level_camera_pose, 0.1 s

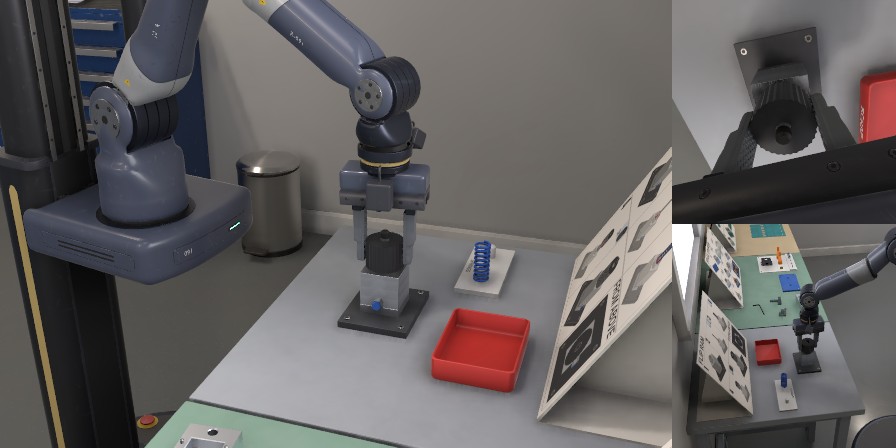R 56 480 995, 0 100 0, 97 0 -25, 51. Base. Camera 1423, -1 40 92, 100 2 0
R514620499500600500597500475051 B500500500

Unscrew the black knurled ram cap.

R514619499500600499598500519042
